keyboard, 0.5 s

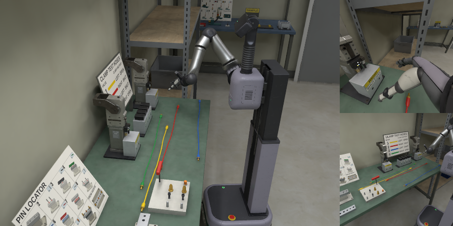R 14 881 1974, -75 65 15, 20 1 98, 81, tips 13 -11 103, 20 89 104, 5 90 105, -9 34 56. Base. Camera 1893, 0 48 88, 100 -1 0

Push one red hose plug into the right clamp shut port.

> d20 f24 s9 k3 e17 l9 x23 thumb 0 17 1 index 0 -18 1 middle 0 -16 0
